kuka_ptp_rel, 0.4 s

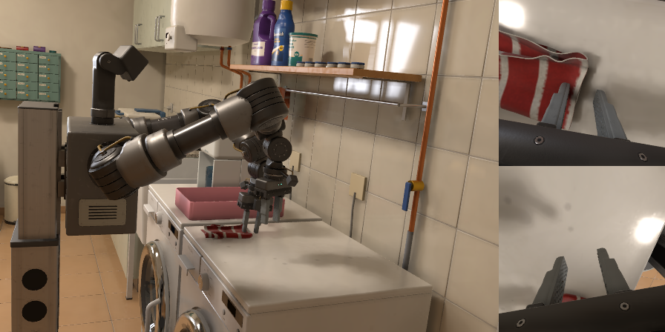R joints 124 22 -118 105 -68 27 55, 514 -178 974, 0 0 -100, -90 -43 -1, 40. L joints 108 0 -117 80 -67 28 78, 542 43 867, -10 0 -99, 99 -3 -10, 32. Torso joints 636. Base. Camera -46 -1429 1375, 35 92 -18, 94 -34 8

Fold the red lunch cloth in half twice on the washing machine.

L: PTP_REL {A1 -0.24, A2 0.31, A3 0.22, A4 0.12, A5 -0.08, A6 0.64, A7 -0.18}
L: GRIP(19.7)
